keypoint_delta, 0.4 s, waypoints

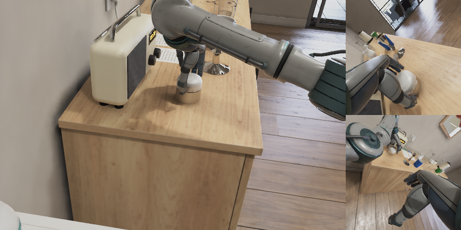R 471 276 590, 0 100 0, -67 0 75, 93, tips 15 -10 122, 21 103 119, 4 105 123, -13 105 119, -28 101 98. L 71 417 772, 0 100 0, -42 0 -91, 81, tips 16 2 122, 21 -94 122, 4 -95 123, -13 -91 120, -28 -88 104. Camera 470, 4 56 83, 100 -6 0

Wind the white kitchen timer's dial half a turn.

R501500500499500500499500500 L501500504580499491423500506t500499500i500499500m500499500r500494499l500493497
